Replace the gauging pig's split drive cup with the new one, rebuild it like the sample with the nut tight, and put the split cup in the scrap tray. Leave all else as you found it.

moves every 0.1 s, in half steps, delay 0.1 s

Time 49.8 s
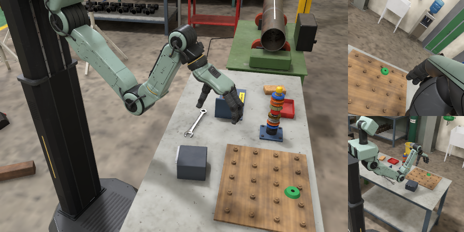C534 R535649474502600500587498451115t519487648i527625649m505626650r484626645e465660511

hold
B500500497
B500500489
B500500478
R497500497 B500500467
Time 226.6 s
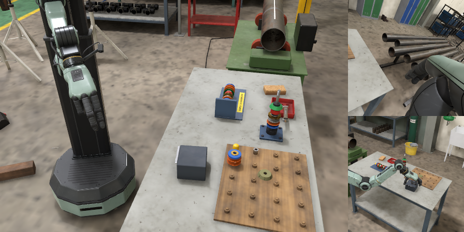C534 R434649473515599498531493405115t519487647i531625649m508626650r486549580e387645562

B488500500
hold
B502500502
B506500507
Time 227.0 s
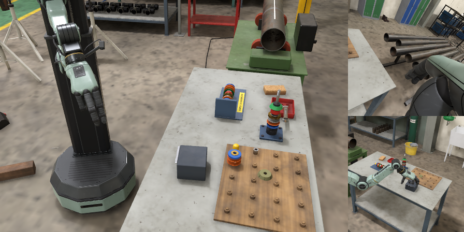C534 R435649476515599498531493405115t519487647i531625649m508626650r486549580e387645566

B509500513
B512500519
B515500525
R504502499 B518500531
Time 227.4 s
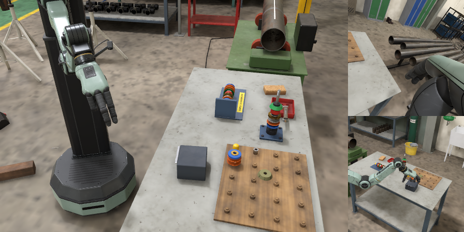C534 R445649476515599499536493407115t519487647i531625649m508626650r486549580e391645564

R504502499 B521501537
B524501542
R503500501 B527501545
B529501549
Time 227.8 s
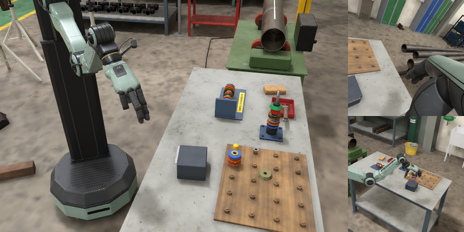C534 R474649480515599501549494413115t519487647i531625649m508626650r486549580e409645559

B531501554
B533502558
R503500501 B535502561
B536502562
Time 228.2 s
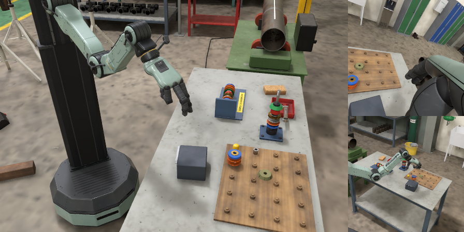C534 R504649489515599503562494422115t519487647i531625649m508626650r486549580e425645557

B537502564
B538502567
B539503568
B539503569
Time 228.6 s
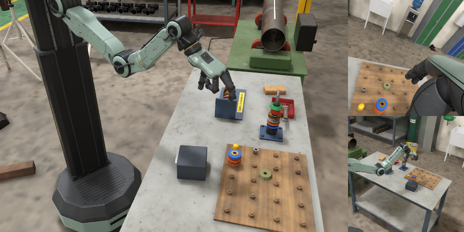C534 R541649507514599506576494435115t519487647i531625649m508626650r486549580e449645558

B538503566
B538503565
B538503565
B537503563
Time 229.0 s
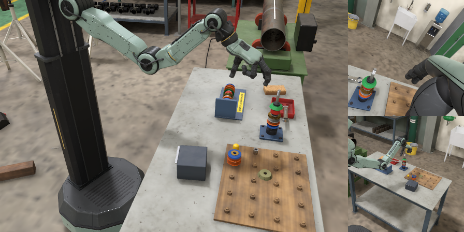C534 R578649539512599509589494455115t519487647i531625649m508626650r486549580e480645568

B535502560
B534502558
B533502557
B530502553
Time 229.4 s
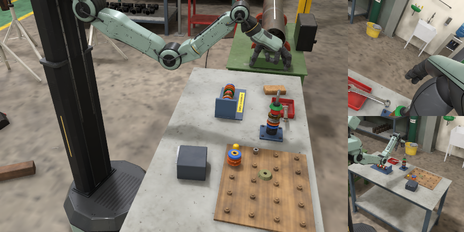C534 R599649565510599511595494471115t519487647i531625649m508626650r486549580e496645576

B528502548
B525502543
R497500499 B523501538
B520501534
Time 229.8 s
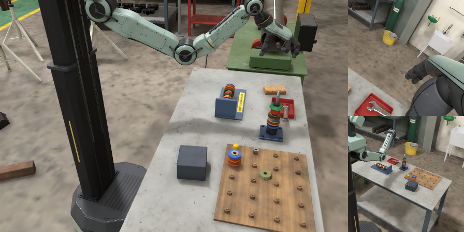C534 R615650591508599512599494485115t519487647i531625649m508626650r486549580e511645587

B517501530
B514501525
R497498499 B510501520
R499498498 B507501514
